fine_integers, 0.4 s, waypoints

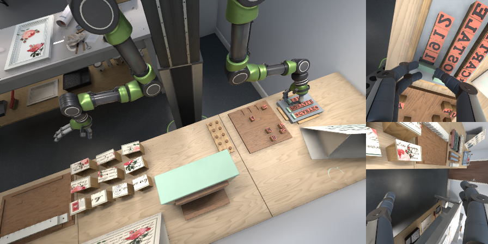R 217 -595 1083, 26 -72 -65, 22 -61 76, 126, tips 0 -75 146, 12 74 147, -12 74 147. L 131 628 909, 3 1 -100, 89 45 3, 26, tips 0 22 145, 12 -24 147, -12 -16 145. Base. Camera 611 -22 1799, -46 -2 -89, 15 98 -10
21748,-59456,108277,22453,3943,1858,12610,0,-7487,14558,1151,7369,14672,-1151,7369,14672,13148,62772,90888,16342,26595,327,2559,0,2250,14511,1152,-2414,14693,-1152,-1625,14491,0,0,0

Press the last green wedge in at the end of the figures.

21738,-59446,108283,22464,3945,1856,12610,0,-7483,14560,1152,7360,14675,-1151,7360,14675,12928,63046,90578,16147,26160,867,1046,0,1562,14268,1152,-1334,14396,-1151,-1593,14481,0,4,0
